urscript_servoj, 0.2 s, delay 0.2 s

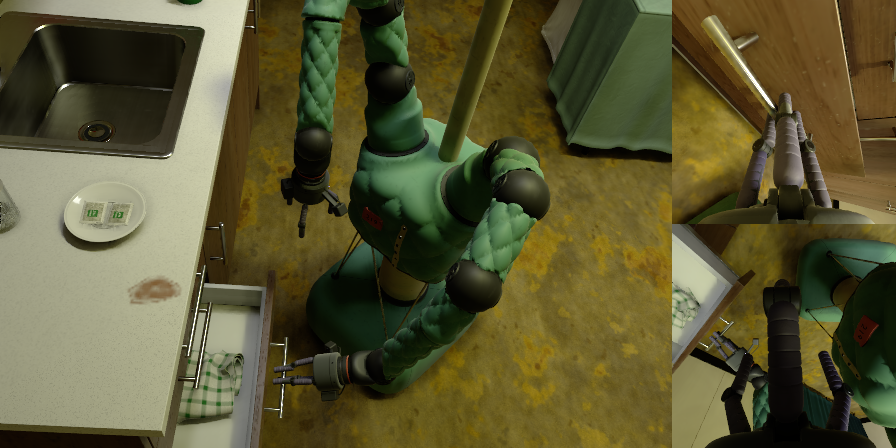R joints -16 2 36 116 -34 37 100, 359 -103 740, 0 0 -100, -82 -57 0, 102. L joints 23 56 43 69 112 52 -94, 599 82 515, 67 -66 -34, 24 -24 94, 19. Torso joints 25. Camera 983 509 1822, -48 -40 -78, -72 69 8
servoj([-0.2719, 0.0308, 0.6321, 2.0161, -0.5916, 0.6435, 1.7470]) # right
rq_move(1) # right
servoj([0.4039, 0.9825, 0.7507, 1.2055, 1.9583, 0.9057, -1.6416]) # left
rq_move(207) # left
set_torso([0.025])

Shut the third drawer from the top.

servoj([-0.2711, 0.0316, 0.6310, 2.0157, -0.5891, 0.6439, 1.7440]) # right
servoj([0.2008, 1.1746, 0.6368, 0.9906, 2.0596, 0.7954, -1.5042]) # left
rq_move(255) # left
